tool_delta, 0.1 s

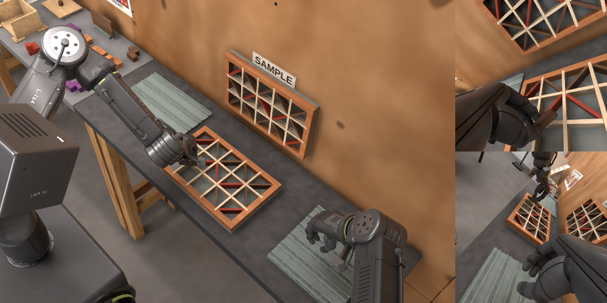R 199 865 452, 0 100 0, -57 0 82, 14, tips 13 26 104, 20 53 105, 5 53 105, -9 33 55, -17 33 50. L -94 929 725, 5 100 3, -19 4 -98, 1, tips 13 -32 104, 21 -46 105, 5 -46 106, -8 -34 48, -18 -34 44. Base. Camera 995, 0 78 63, 100 0 0

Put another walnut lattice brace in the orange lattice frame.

R500500500500500500501t500500500i500500500m500500500r500500500l500500500 L534533507503501480499t501487495i498505498m499508496r500500501l500500500 B500500500
